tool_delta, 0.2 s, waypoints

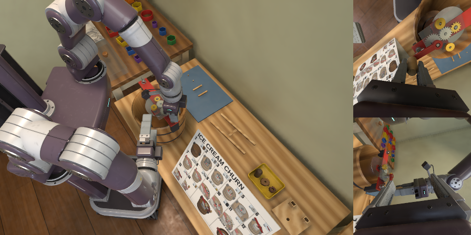R -140 687 382, 3 0 100, 0 -100 0, 94. L -62 763 469, 0 100 0, 21 0 98, 28. Base. Camera 1078, -6 86 51, 100 8 0

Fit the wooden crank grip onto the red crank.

R500500500 L501501499500500500472 B500500500
